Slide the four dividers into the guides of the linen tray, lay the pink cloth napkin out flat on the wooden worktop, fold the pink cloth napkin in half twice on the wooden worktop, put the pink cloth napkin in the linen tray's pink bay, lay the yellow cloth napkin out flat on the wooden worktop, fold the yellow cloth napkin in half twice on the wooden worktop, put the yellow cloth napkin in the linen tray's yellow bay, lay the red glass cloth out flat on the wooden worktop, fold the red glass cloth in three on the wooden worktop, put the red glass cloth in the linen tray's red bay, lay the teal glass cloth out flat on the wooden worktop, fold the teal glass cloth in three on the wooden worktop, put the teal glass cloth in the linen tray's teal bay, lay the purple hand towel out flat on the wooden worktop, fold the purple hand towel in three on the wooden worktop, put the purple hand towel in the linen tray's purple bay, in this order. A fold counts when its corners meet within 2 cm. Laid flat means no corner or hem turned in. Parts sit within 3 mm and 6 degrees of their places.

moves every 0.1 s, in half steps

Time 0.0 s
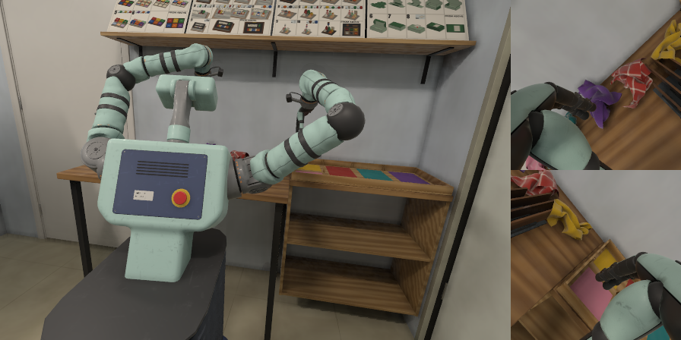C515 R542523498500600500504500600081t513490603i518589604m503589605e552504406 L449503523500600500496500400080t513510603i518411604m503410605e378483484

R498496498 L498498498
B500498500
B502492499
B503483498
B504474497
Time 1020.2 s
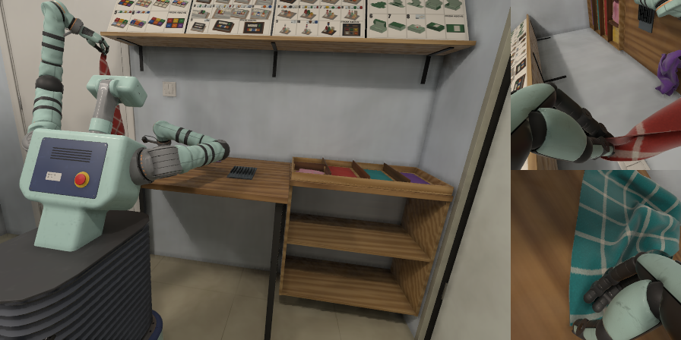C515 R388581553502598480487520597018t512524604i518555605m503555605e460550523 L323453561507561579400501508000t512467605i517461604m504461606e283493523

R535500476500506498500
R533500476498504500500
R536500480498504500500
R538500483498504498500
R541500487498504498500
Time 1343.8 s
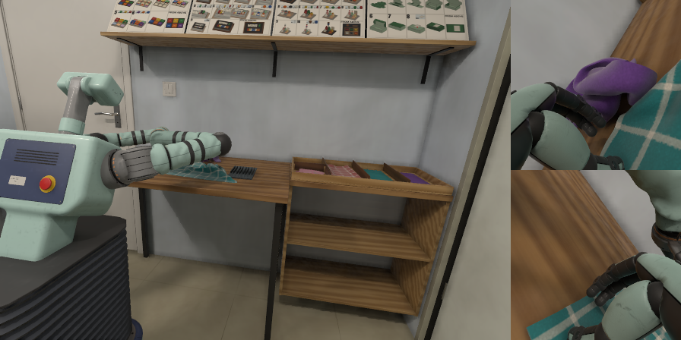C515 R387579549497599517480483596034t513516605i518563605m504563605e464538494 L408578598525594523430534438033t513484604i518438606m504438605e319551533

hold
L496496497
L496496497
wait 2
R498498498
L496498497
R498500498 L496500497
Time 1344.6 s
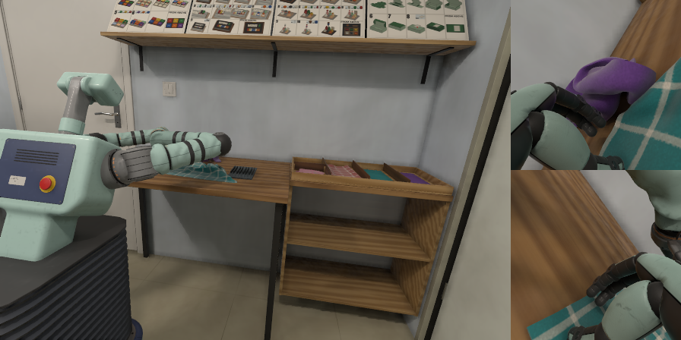C515 R387579549497599517480483596034t513516605i518563605m504563605e464538494 L407578598525594523430534438033t513484604i518438606m504438605e318551533

L498500496
hold
R498498496 L497498494
R498500496 L495500495
R498500498 L496500497
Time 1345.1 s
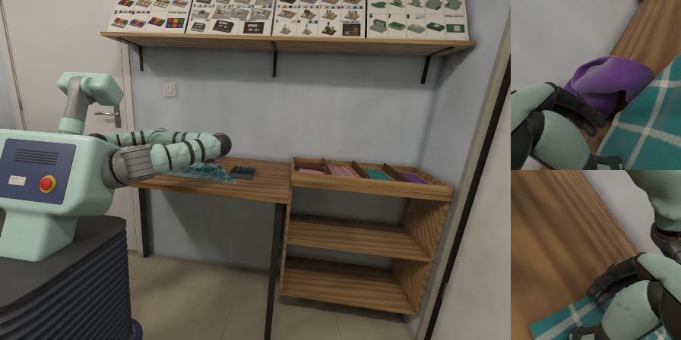C515 R387580549497599517480483596034t512516604i518563605m504563605e464538494 L407579598525594523430534438033t513484604i518438606m504438605e318552533

hold
R498500498 L498498496
L498500496
hold
L498500496
Rt501500500
R498498500
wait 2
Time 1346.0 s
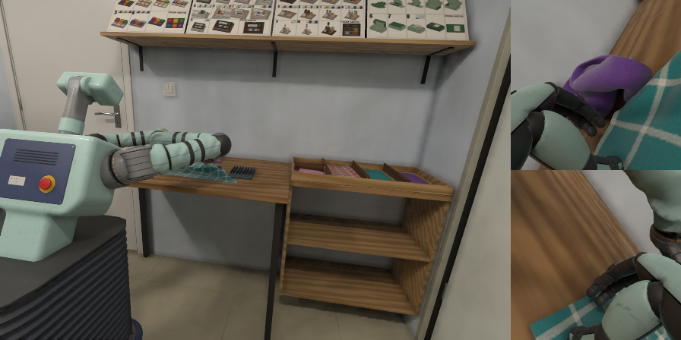C515 R387580549497599517480483596034t513516604i518563605m504563605e464538494 L407579598525594523430534437033t513483604i518438606m504438605e318552533

R498498498
R496498498 L492500499t500501501
R494498499 L482498500500498500500
R490498499500502500500 L470498502500496500500
R486498500 L464498502500496498500t499503500
R484498500502504500500 L458498503500494498500t499504500
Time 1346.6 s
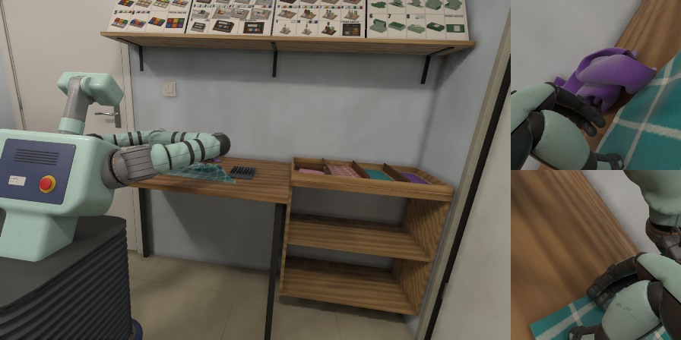C515 R386580549497599516481483597034t513516604i518563605m504563605e463538496 L402579599525594524431534436031t513482605i518438606m504438605e312553535

R484498502 L456498503500494500500
R484498502500502500500 L456498503500494500500t499504500
R484498500500504500500 L456498503500494500500
R486498500 L456500503500496500500
R484498500502502502500 L458498503500496500500t499504500
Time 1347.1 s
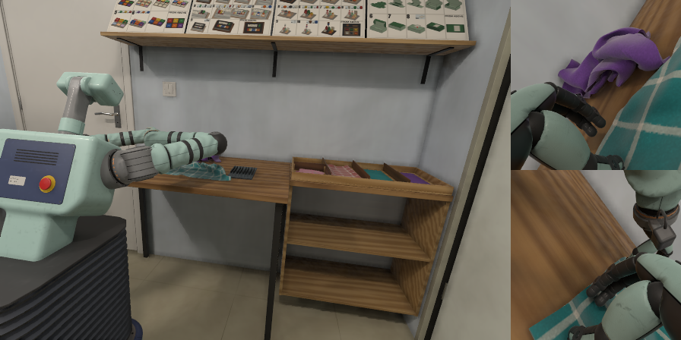C515 R382580550497599517484483597034t513516604i518563605m504563605e459538499 L391579600524594525435535432033t513483604i518438606m504438605e301554537

R486498500502504502500 L458498503500494500500
R486500500t501499501 L456500501500494500500
R484500498500502500500 L456498499500494500500t499503501
R484498498500504500500 L458498499498494500500
R484500498 L459500497498494500500
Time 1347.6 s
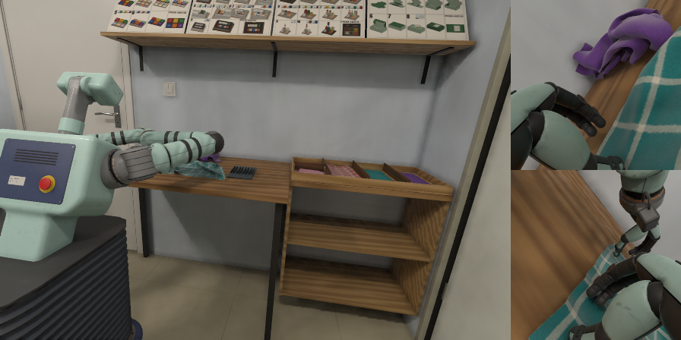C515 R379580550497598518486482597033t512517605i518563605m504563605e455538502 L381579601522594527439535429034t513484604i518438606m504438605e291555537

R485500496502502500500 L459500493500494500500t498503500
R485498496502504500500 L457500491500494500500
R485498496t502498500 L457500491500496500500
R485498496502502500500 L457498491500496500500
R485498496502504500500 L459498491500494500500
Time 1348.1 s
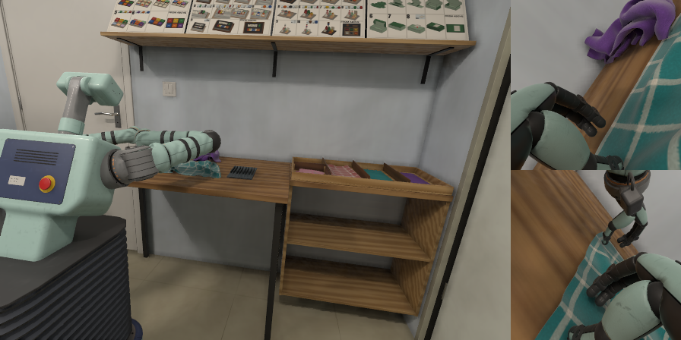C515 R375580549498598518489481598033t513517605i518563605m504563605e452537505 L369579599521594528442535426033t512483604i518438606m504438605e280556536

R485498494t501498500 L459498491500494500500
R485498494500502500500 L459500491500494500500
R485498494502502500500 L460500489500494500500
R487500493502504500500 L460498487500494500500
R487498493 L462500484498494500500t500503501
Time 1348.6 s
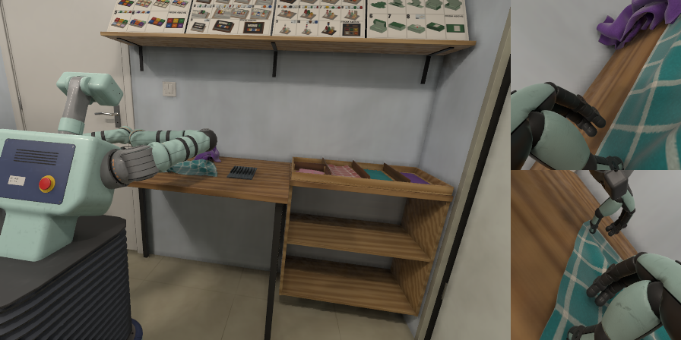C515 R371580548499598520492480598034t513516605i518563605m504563605e448537508 L357579597519594529448535422033t512484604i518438606m504438605e269557534

R487498492502502500500t501498500 L463500480498494500500
R489500491502504500500 L463498480500494500500
R487500490 L461500480500496500500
R487498490502502500500 L463500480500496500500t499504500
R487498490502504502500t500498500 L463500480500494500500
